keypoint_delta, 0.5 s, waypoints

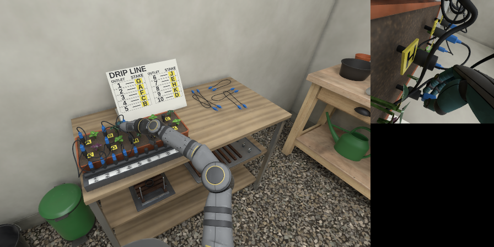R -278 570 704, -39 39 83, -92 -16 -35, 7, tips 8 30 104, 21 47 105, 4 51 105. Base. Camera 1544, 0 63 78, 100 0 0

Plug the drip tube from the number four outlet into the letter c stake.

R500510501495501497507503502t508523490i496486493m500491496 B500500500
